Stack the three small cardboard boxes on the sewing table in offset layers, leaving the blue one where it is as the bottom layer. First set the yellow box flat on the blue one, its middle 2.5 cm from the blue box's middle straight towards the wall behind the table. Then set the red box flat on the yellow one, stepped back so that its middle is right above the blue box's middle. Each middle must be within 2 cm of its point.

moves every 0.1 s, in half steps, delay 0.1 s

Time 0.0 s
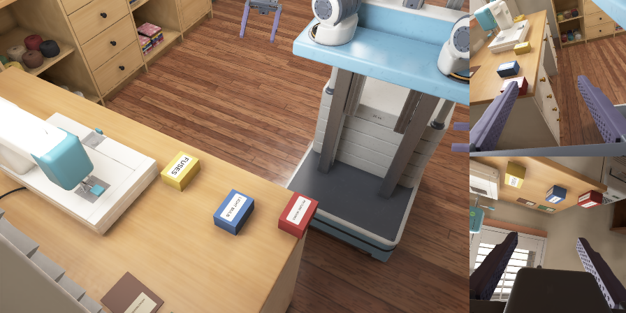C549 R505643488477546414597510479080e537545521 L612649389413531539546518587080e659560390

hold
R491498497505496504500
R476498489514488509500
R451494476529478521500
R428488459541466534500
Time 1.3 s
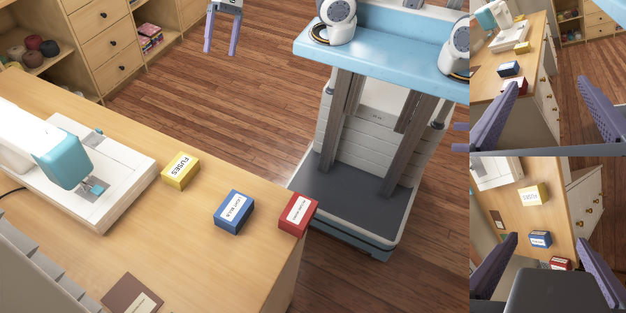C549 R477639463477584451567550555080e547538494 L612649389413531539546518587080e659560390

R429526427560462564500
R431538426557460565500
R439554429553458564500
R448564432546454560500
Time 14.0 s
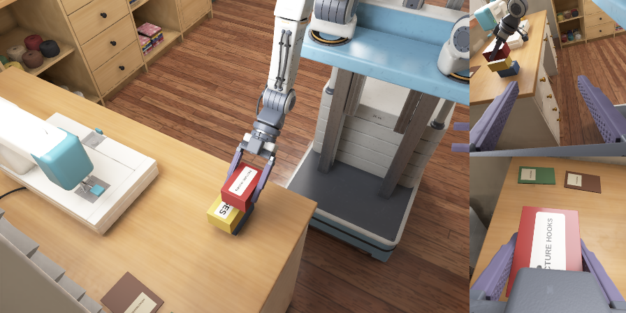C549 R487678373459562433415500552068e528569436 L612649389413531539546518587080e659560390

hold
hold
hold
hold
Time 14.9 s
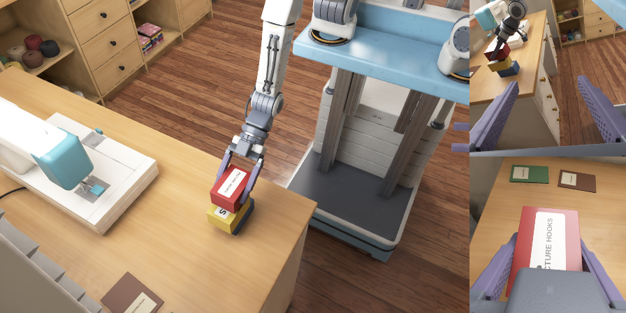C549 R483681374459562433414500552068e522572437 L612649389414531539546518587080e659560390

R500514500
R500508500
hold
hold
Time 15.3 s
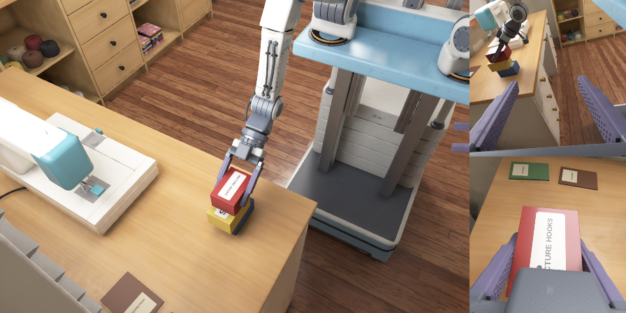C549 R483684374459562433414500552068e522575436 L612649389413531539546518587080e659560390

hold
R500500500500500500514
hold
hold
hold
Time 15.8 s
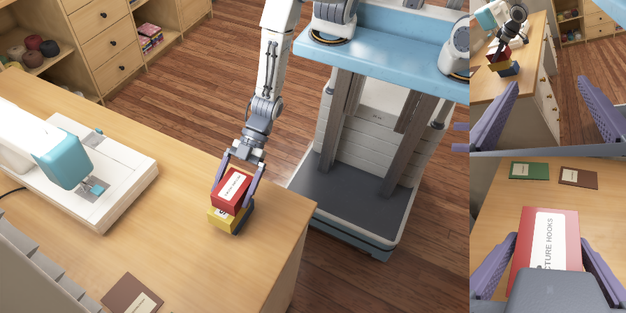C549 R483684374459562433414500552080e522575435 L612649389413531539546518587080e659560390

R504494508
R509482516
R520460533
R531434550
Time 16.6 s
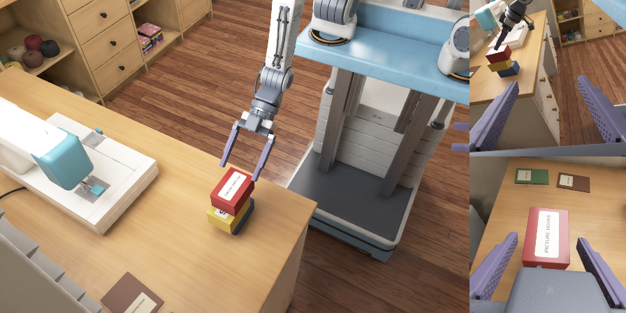C549 R490668385459562433414500552080e528561445 L612649389414531539546518587080e659560390

R524402534
R515424523
R510452514
R504476506
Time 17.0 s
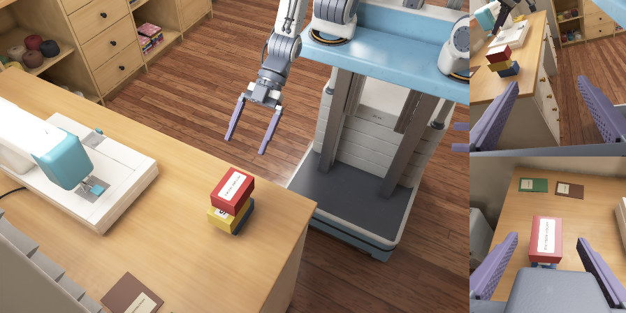C549 R493652391459562433414500552080e538547461 L612649389414531539546518587080e659561390

R501490503
hold
hold
hold
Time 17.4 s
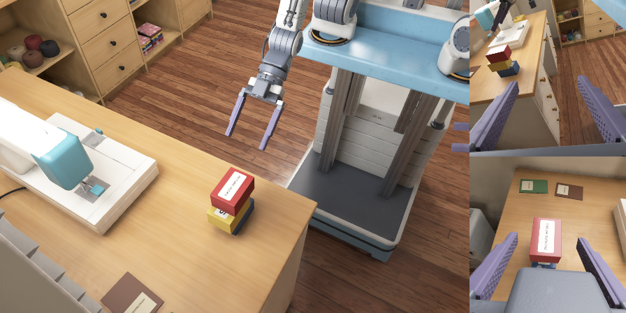C549 R494651391459562433414500552080e539546462 L612649389414531539546518587080e659560390

hold
hold
hold
hold
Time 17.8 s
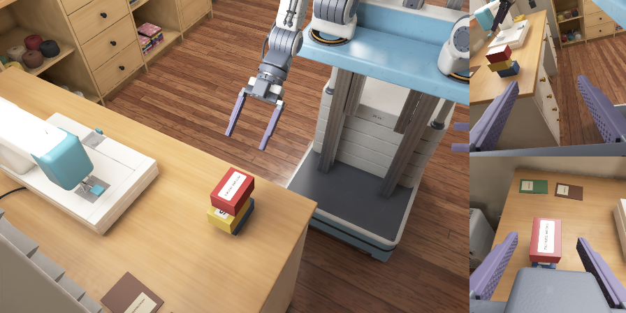C549 R494650391459562433414500552080e539546462 L612649389414531539546518587080e659560390

hold
hold
hold
hold
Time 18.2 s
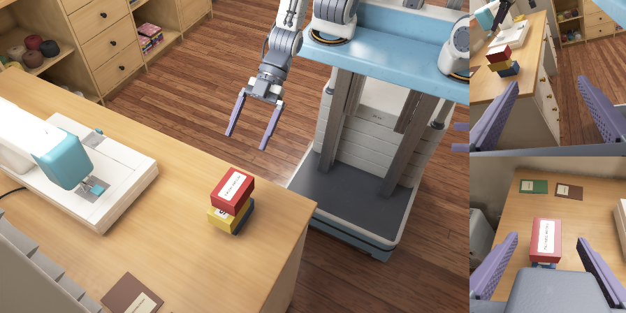C549 R494650391459562433414500552080e539546462 L612649389414531539546518587080e659560390

done
